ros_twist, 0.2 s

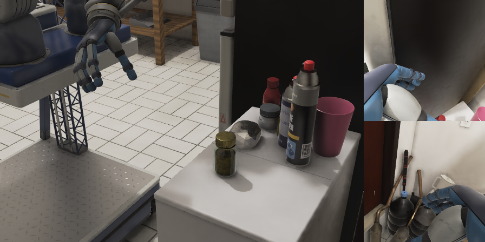R 637 -257 846, 61 -18 -77, -5 -98 19, 75, tips 13 -3 105, 18 83 106, 3 86 105, -10 84 102. L 629 166 999, 75 -24 -62, -16 -97 19, 81, tips 13 10 103, 18 -89 104, 3 -89 105, -11 -90 102. Camera 1128 -778 1140, -49 73 -48, 84 55 -2

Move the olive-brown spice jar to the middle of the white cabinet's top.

right_twist: {linear: {x: 0.127, y: 0.170, z: -0.125}, angular: {x: 0.06, y: 0.38, z: 0.54}}
right_gripper: {position: 0.076}
right_thumb: {thumb_x: 0.000, thumb_y: -0.036, thumb_z: -0.008}
right_index: {index_x: 0.000, index_y: 0.016, index_z: -0.004}
right_middle: {middle_x: 0.000, middle_y: -0.006, middle_z: 0.000}
right_ring: {ring_x: 0.000, ring_y: 0.000, ring_z: 0.000}
left_twist: {linear: {x: 0.000, y: 0.000, z: 0.000}, angular: {x: 0.00, y: 0.00, z: 0.00}}
left_gripper: {position: 0.081}
left_thumb: {thumb_x: 0.000, thumb_y: 0.000, thumb_z: 0.000}
left_index: {index_x: 0.000, index_y: 0.000, index_z: 0.000}
left_middle: {middle_x: 0.000, middle_y: 0.000, middle_z: 0.000}
left_ring: {ring_x: 0.000, ring_y: 0.000, ring_z: 0.000}
